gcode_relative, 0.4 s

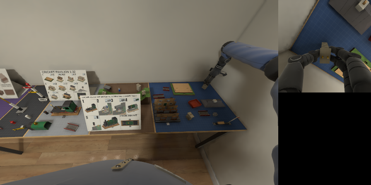R 997 -543 106, 1 0 -100, -73 68 -1, 18, tips 0 -20 176, 15 21 177, -15 21 178. Base. Camera 137 8 750, 66 14 -74, 20 -98 -1

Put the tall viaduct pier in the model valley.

G91 G1 X-0.1 Y-0.4 Z13.4 A0.0 B0.0 C0.0 S3.3
